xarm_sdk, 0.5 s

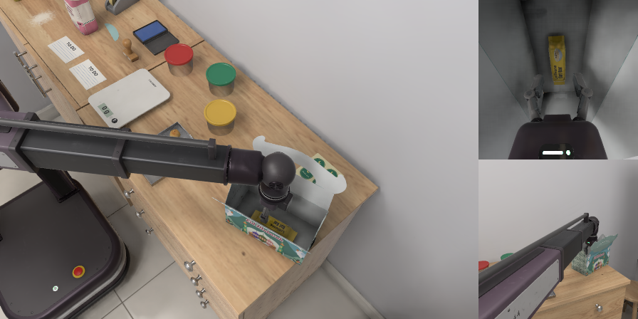R 676 571 904, 0 0 -100, -31 95 1, 46. Camera 909 264 1744, -40 35 -85, 65 76 1
arm.set_servo_cartesian([675.8, 571.1, 904.5, 179.7, 0.0, -161.9])
arm.set_gripper_position(553)

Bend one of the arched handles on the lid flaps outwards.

arm.set_servo_cartesian([675.6, 571.3, 962.8, 179.7, 0.0, -161.9])
